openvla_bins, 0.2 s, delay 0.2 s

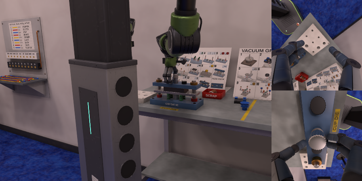R 190 -41 1329, 5 97 22, -48 22 -85, 47, tips 0 -33 130, 12 31 131, -12 31 131. L -47 -150 1454, 5 97 23, -15 -22 96, 65, tips 0 42 145, 12 -40 146, -12 -41 146. Base. Camera 387, -5 -97 -23

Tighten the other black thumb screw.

127 128 128 128 121 127 94 128 128 128 128 128 128 128 128 128 128 128 128 128 128 128 133 128 128 128 128 128 128 128 128 128 128 128 128
